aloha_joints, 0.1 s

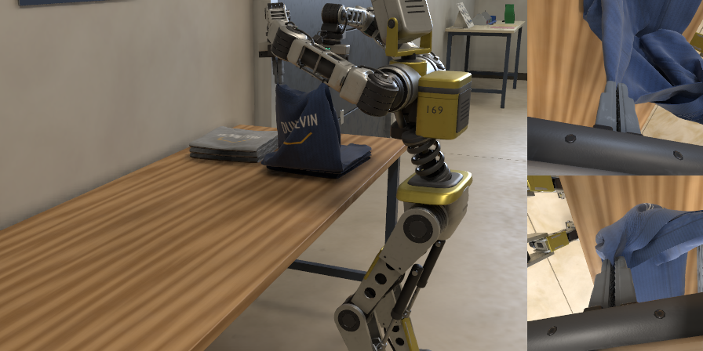R joints 121 29 -84 115 -60 93 -7, 312 -52 1129, 6 5 -100, 99 12 7, 3. L joints 113 -4 -90 52 -68 107 -25, 471 -34 1131, -8 5 -100, -99 -12 7, 1. Torso joints 401. Base. Camera -545 1859 1457, 47 -83 -29, -87 -49 -1
[1.973, -0.062, -1.578, 0.913, -1.186, 1.866, -0.430, 0.01, 2.107, 0.503, -1.467, 2.013, -1.051, 1.626, -0.129, 0.03, 0.401, 0.000, 0.000, 0.000]

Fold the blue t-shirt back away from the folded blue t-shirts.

[1.977, -0.102, -1.571, 0.902, -1.188, 1.860, -0.436, 0.02, 2.117, 0.543, -1.461, 2.052, -1.036, 1.632, -0.092, 0.03, 0.401, 0.004, 0.000, 0.029]
